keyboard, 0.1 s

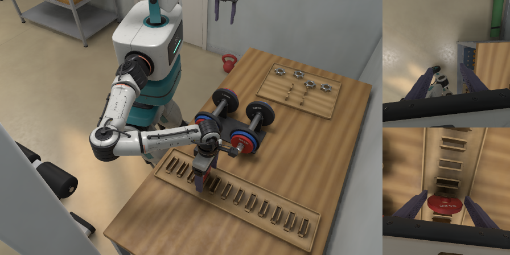R 42 942 568, 0 100 0, -49 0 -87, 103. L 167 830 1474, 0 100 0, 91 0 -41, 75. Base. Camera 988, -1 76 65, 100 1 0

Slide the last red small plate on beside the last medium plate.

-
